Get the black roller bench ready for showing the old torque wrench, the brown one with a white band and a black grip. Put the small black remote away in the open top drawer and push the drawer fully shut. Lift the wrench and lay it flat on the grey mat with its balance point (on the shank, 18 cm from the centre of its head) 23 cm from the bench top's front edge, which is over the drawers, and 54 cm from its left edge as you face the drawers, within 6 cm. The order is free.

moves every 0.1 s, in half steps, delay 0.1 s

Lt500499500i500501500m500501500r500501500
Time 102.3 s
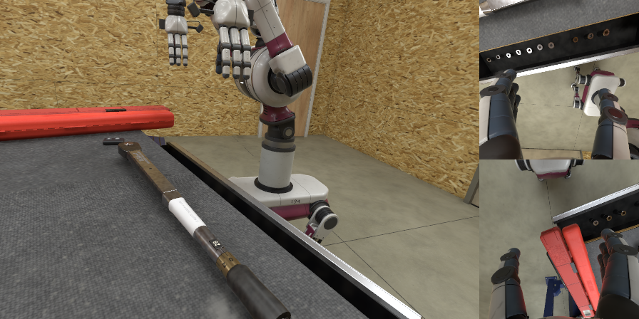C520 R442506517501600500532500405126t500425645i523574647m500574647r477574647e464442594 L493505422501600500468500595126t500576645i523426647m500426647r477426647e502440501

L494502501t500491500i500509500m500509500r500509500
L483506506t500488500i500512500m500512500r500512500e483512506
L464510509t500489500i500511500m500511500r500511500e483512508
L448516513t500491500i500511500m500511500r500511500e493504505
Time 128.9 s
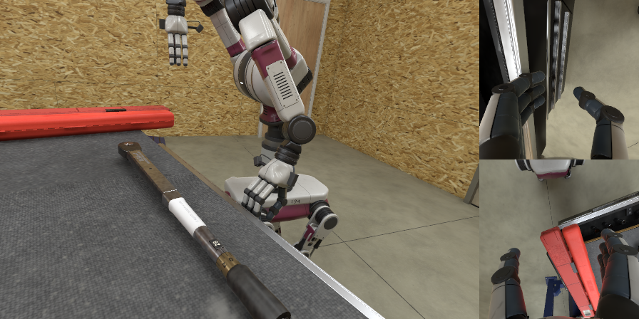C520 R442506517501600500532499405126t500425645i523574647m500574647r477574647e464443594 L522591405469593478575538554047t500533645i523469647m500469647r477469647e504471438

L489500492
L487500492
L487500492
L489500492r500498500
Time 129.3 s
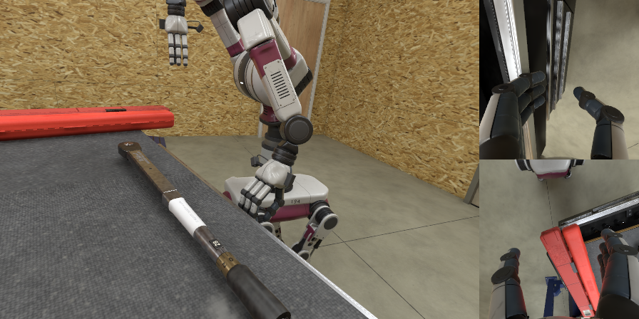C520 R442506517501600500532499405126t500425645i523574647m500574647r477574647e464443594 L520591404469593478575538554046t500533645i523469647m500469647r477469647e503471439

L489500492
L489500492
L489500492
L489500492
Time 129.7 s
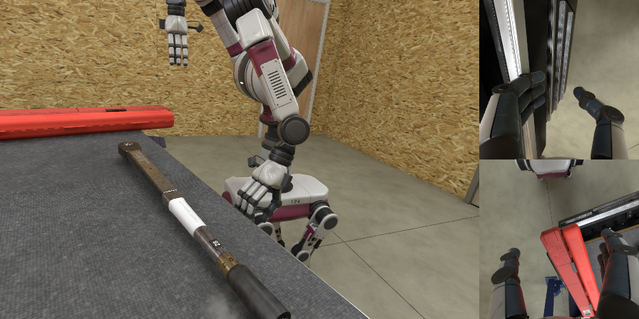C520 R442506517501600500532499405126t500425645i523574647m500574647r477574647e464443594 L518591403469593478575538554046t500533645i523469647m500469647r477469647e503470439

L489500492
L489500492r500498500
L489500492r500498499
L489502492
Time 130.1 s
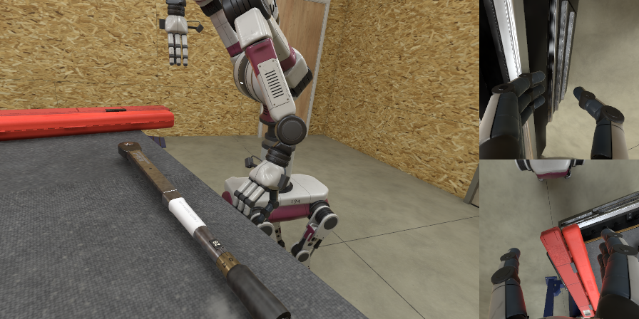C520 R442506517501600500532499405126t500425645i523574647m500574647r477574647e464443594 L515591401469593478576538554046t500533645i523469647m500469647r477469647e502470440

L489502492m500499501
L489500492r500498500
L489500492
L489500492m500499500
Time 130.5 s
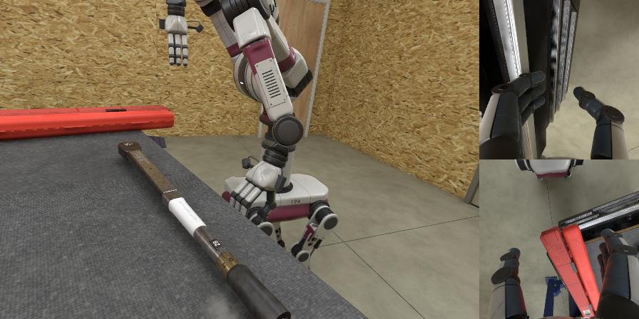C520 R442506517501600500532499405126t500425645i523574647m500574647r477574647e463443594 L514591400469593478576538554046t500533645i523469647m500469647r477469646e502470440

L489500492
L489500492r500498501
L489500492
L489500492
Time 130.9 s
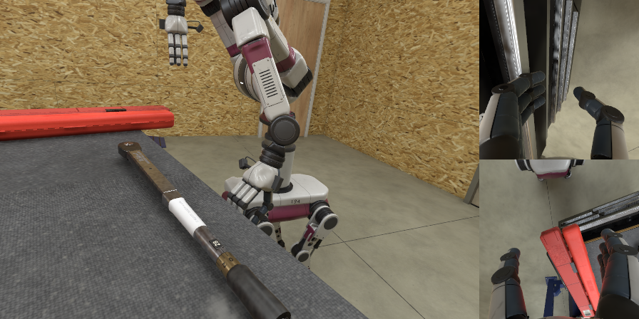C520 R442506517501600500532499405126t500425645i523574647m500574647r477574647e463443594 L512591398469593478576538554046t500533645i523469647m500469647r477469646e501470440

L489500492
L489500492m500499499
L489500492r500497500
L487502492
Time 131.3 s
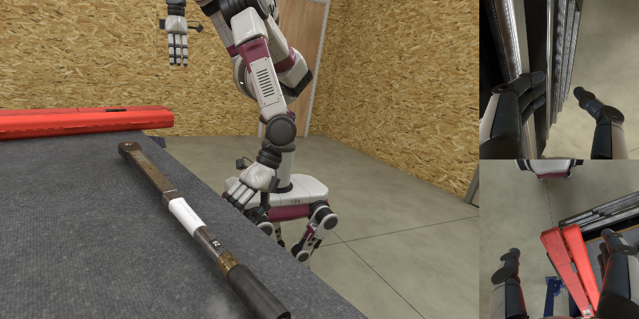C520 R442506517501600500532499405126t500425645i523574647m500574647r477574647e464443594 L510591397469593478575538554046t500533645i523469647m500469647r477469647e501471440

L487502492i500500499
L487502492
L489500492
L489500492r500498501
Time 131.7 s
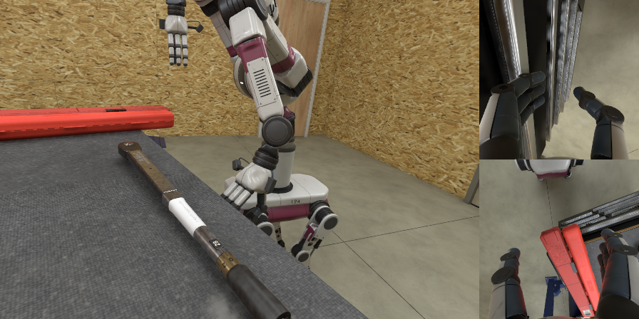C520 R442506517501600500532499405126t500425645i523574647m500574647r477574647e464442594 L507592396469593478575538554046t500533645i523469646m500469646r477469647e500471441

L489500492i500500501m500499501
L489500492
L491500493
L491500493m500501500r500501499
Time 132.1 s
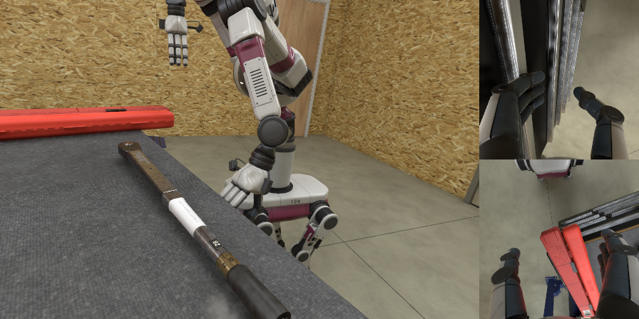C520 R442506517501600500532499405126t500425645i523574647m500574647r477574647e464443594 L505592394469593478576538554047t500533645i523469647m500468647r477467647e500471441

L491500493
L489500492
L487500492r500499500
L483502490i500498500
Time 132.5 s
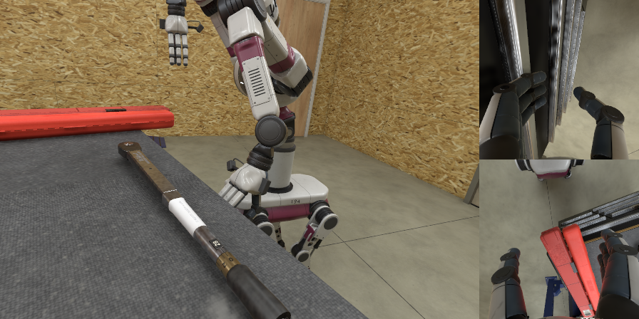C520 R442506518501600500532499405126t500425645i523574647m500574647r477574647e464442594 L504591393469593478576538553044t500533645i523471647m500472646r477472646e500471441

L481502489i500496500m500496500r500495501
L480504487i500494500m500494500r500493501
L498502498500500500500i500492501m500491501r500491502
L498504500i500489501m500489502r500489502
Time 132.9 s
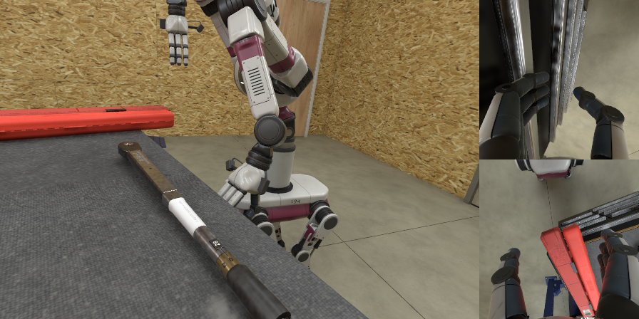C520 R442506518501600500532499405126t500425645i523574647m500574647r477574647e464443594 L503591393469592477575539553039t500533645i523476646m500476645r477476646e499471441

Li500489501m500489501r500489501
Lm500491501r500491500
Li500492501r500491500
Lm500492501
Lt500501500i500491500m500491500r500490500
L496498499502502498500t500506500i500485500m500485500r500484500
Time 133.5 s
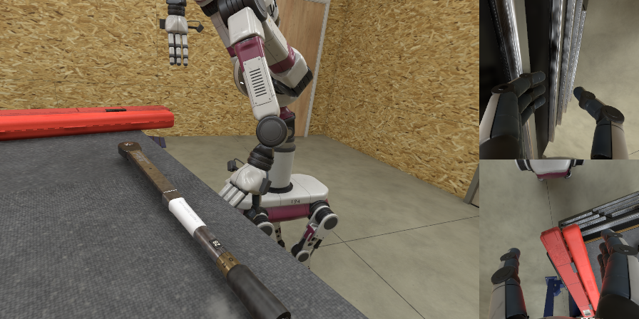C520 R442506518501600500532499405126t500425645i523574647m500574647r477574647e464443594 L504591393469592477575539553046t500533645i523469647m500469647r477470647e500471441

L503494505i500484499m500484499r500483499
L512486514i500485499m500485499r500484499
L525478524502500498500t500503500
L527462526505500497500i500502500m500501500r500499500
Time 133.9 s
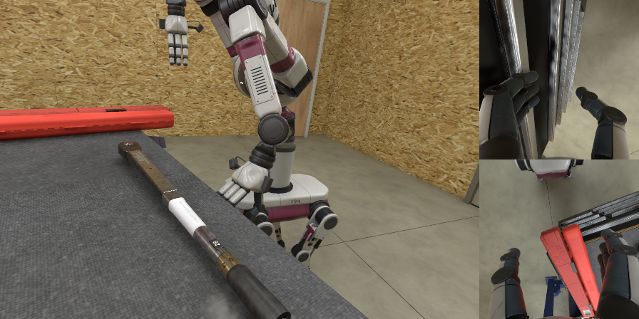C520 R442506517501600500532499405126t500425645i523574647m500574647r477574647e464442594 L505590395469592478576538553064t500538645i523456646m500456646r477456646e500470442

L517446521505500495500i500508501m500507501r500508501
L504434513505502495500i500509501m500509501r500509501
L493428505505500493500r500508500
L488424500505500493500r500504500e478466562
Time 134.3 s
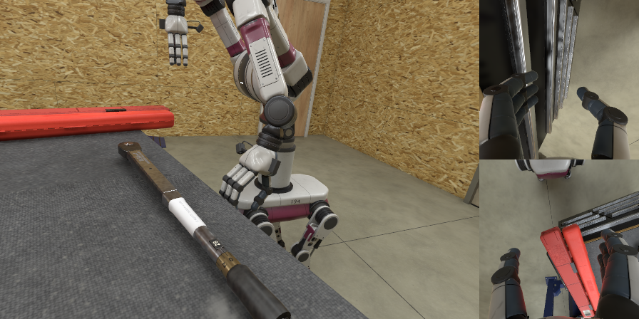C520 R442506517501600500532500405126t500425645i523574647m500574647r477574647e463443594 L509579399471594481577535553062t500539645i523459647m500459647r477458647e502461448

L486422500505500493500e471476563
L486422500505500493500e474480561
L486422500505500493500e478484556
L482426498505500493500e479490550
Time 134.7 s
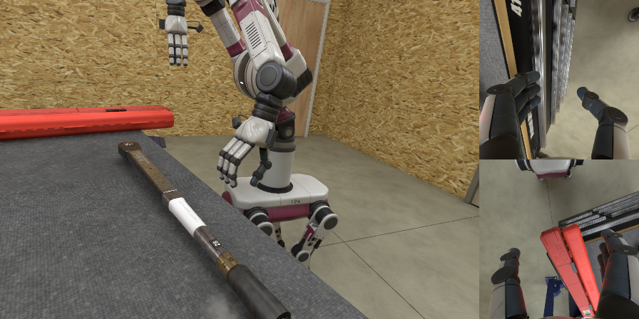C520 R442506517501600500532500405126t500425645i523574647m500574647r477574647e463443594 L507563399476596484579529555059t500539645i523462647m500462647r477462647e497454461

L476432495505500495500e478496543
L465450487507500493500
L451466475507500491500
L440482468507500491500
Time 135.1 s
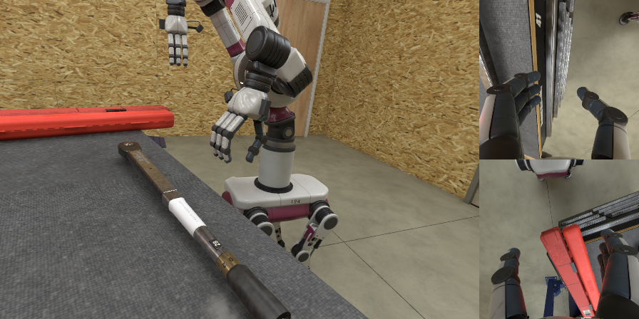C520 R442506517501600500532499405126t500425645i523574647m500574647r477574647e464443594 L502549398481597487580523556059t500539645i523462647m500462647r477462647e492454470

L432490467507500493500
L430492464505500493500e470542486
L430492464505500493500e472546480
L428492464505502493500
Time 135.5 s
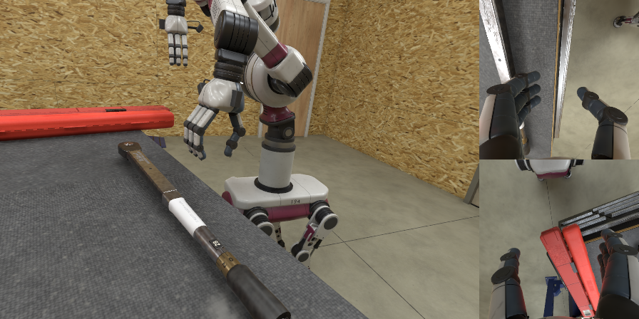C520 R442506517501600500532499405126t500425645i523574647m500574647r477574647e464442594 L488545391488599492581514557059t500539645i523462647m500462647r477462647e486461469

L428494464507502493500
L428492462507500491500
L428492462505500493500
L434494465505500495500e498550457
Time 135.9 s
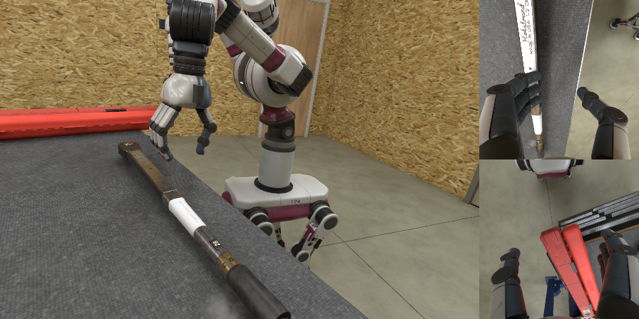C520 R442506517501600500532499405126t500425645i523574647m500574647r477574647e464442594 L473544384495600497582506557059t500539645i523462647m500462647r477462647e483470462

L445496470505500495500e504546458
L461498479503500496500
L474498486500500498500
L485498492500500500500
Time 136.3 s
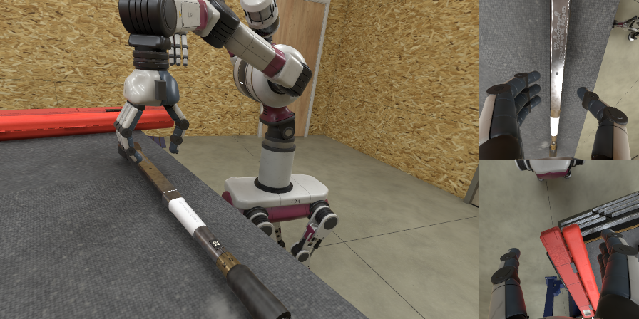C520 R442506517501600500532499405126t500425645i523574647m500574647r477574647e464442594 L461543378500600501582499557059t500539645i523462647m500462647r477462647e483480453

hold
hold
hold
L500498500
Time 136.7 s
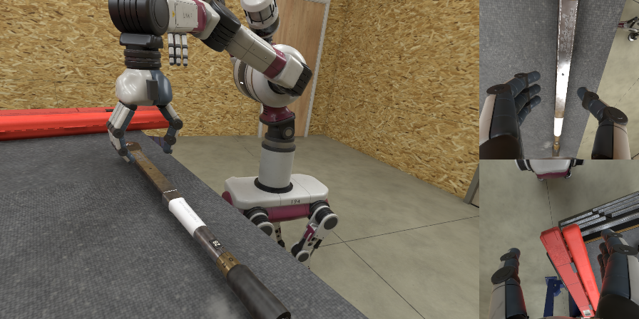C520 R442506517501600500532499405126t500425645i523574647m500574647r477574647e464442594 L459543377501600501582499557059t500539645i523462647m500462647r477462647e484481451

R498504500 L500496500
R498512500e492510499 L502496500e495500503
R496520499500500498500e486518500 Le489502505
R496528499e482524500 L500498500e485506506
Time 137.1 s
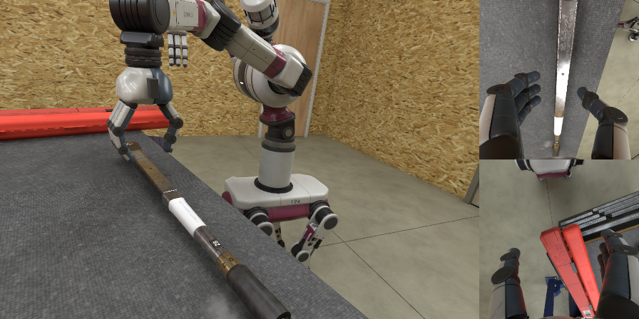C520 R442507517501600500532499405126t500425645i523574647m500574647r477574647e463443594 L460542377500600501582499557059t500539645i523462647m500462647r477462647e484481451

R496532499e475532503 Le483506506
R500534500500500500500e459544507 Le479510507
R498538500e440558510 Le477514507
R498540500500500498500e432568509 Le477514505
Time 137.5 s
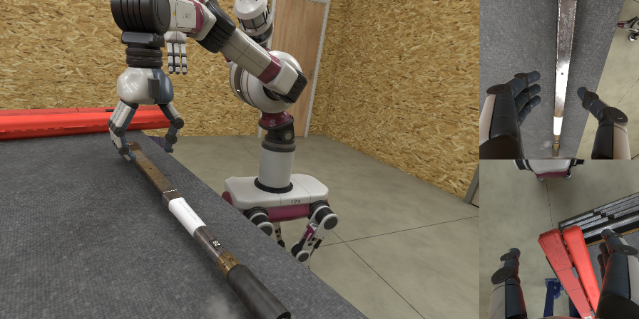C520 R441514517502600500532499405126t500425645i523574647m500574647r477574647e457450595 L460542377500600500582500557059t500539645i523462647m500462647r477462647e480483453

R500540500e430574507 Le477518505
R500538500e433574503 L500498500e477520503
R502538500e437572500 Le479520503
R504534501e446566499 L500500500e484520502
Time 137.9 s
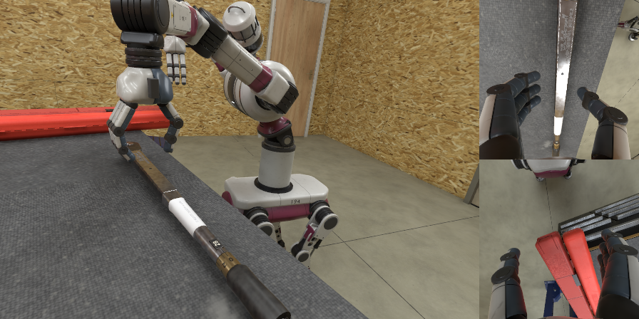C520 R440523517503600500532499405126t500425645i523574647m500574647r477574647e442465596 L459542377500600500582500557059t500539645i523462647m500462647r477462647e475487454

R504530501e452560496 Le486520500
R502526500500500502500e460552495 L500502500e488518500
R500522500e471542494 L500502500e490514499
R498518500502498498500e481530493 Le492510499
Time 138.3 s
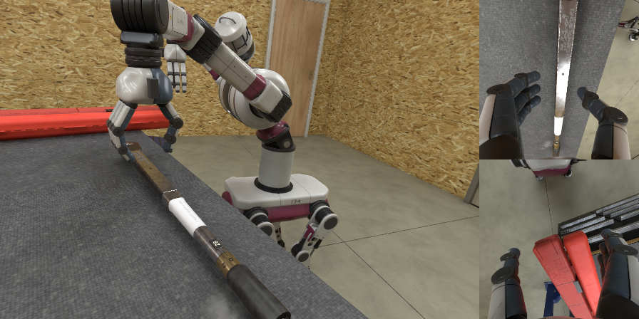C520 R441529517502600500532499405126t500425645i523574647m500574647r477574647e432478596 L459542377500600500582500557059t500539645i523462647m500462647r477462647e472490454

R496514499e488516496
R498506498500500498500
hold
hold
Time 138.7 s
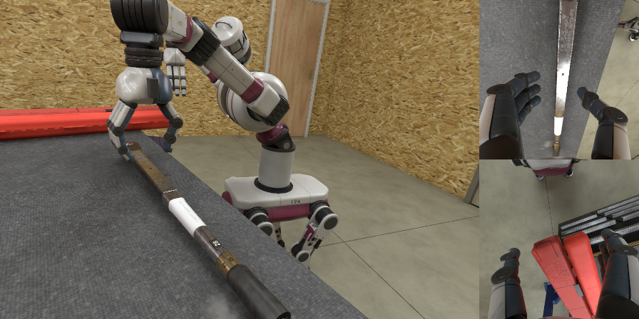C520 R441532517503600500532499405126t500425645i523574647m500574647r477574647e430482595 L459542377500600500582500557059t500539645i523462647m500462647r477462647e471491454

R498504500
hold
L502504500
L500510500e493508505
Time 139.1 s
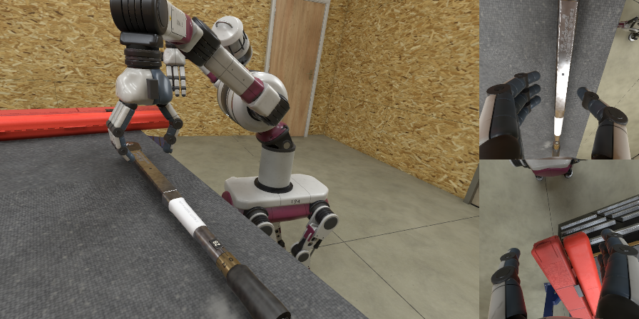C520 R441532517503600500532499405126t500425645i523574647m500574647r477574647e429482595 L459542377500600501582499557059t500539645i523462647m500462647r477462647e471492454

L500518502498500502500e483514506
L502526502497500504500e480518515
L506532503495500505500e478516515
L506540503495500505500e476524517
